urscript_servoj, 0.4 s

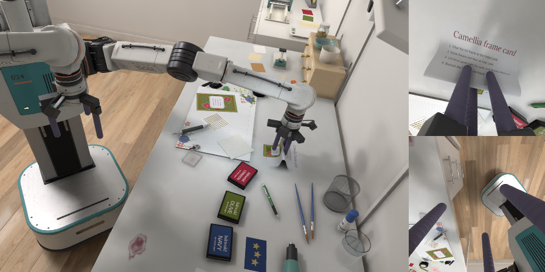R joints 133 18 80 104 98 104 -132, 431 57 973, 0 0 -100, 0 -100 0, 116. L joints 111 24 -49 37 67 -95 57, 657 697 784, 0 0 -100, 98 -21 0, 34. Torso joints 523. Camera 1124 -26 1552, -58 44 -68, 53 84 9
servoj([2.3199, 0.3165, 1.4048, 1.8099, 1.7087, 1.8157, -2.3050]) # right
rq_move(0) # right
servoj([1.9326, 0.4231, -0.8553, 0.6483, 1.1707, -1.6610, 1.0013]) # left
rq_move(180) # left
set_torso([0.523])

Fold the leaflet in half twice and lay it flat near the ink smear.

servoj([2.3197, 0.3179, 1.4046, 1.8116, 1.7085, 1.8149, -2.3042]) # right
servoj([1.9608, 0.4218, -0.8539, 0.6419, 1.1613, -1.6940, 1.0252]) # left
rq_move(223) # left
